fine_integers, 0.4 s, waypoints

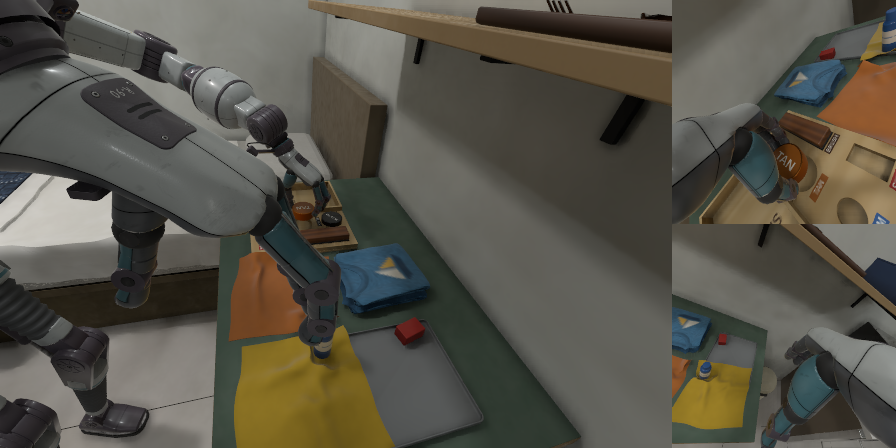R 666 -196 394, 0 0 -100, 100 0 0, 119, tips 21 -14 152, 30 130 154, 6 130 155. L 646 419 81, 0 1 -100, -98 18 0, 58, tips 21 -17 153, 34 -96 155, 9 -94 154. Base. Camera 748 -351 590, 0 81 -59, 99 6 8
66560,-19584,39401,22182,22201,-24,11900,2128,-1350,15193,2994,12960,15360,574,13027,15451,64604,41917,8092,-20048,24120,147,5779,2117,-1722,15311,3357,-9648,15461,896,-9433,15423,0,0,0

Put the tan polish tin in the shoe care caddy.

66544,-19560,39415,22183,22200,-22,11900,2126,-1344,15195,2996,12954,15362,572,13023,15453,64258,41871,7572,-20049,24120,146,4291,2224,-2978,15209,3273,-8941,15374,897,-8904,15282,15,-6,2
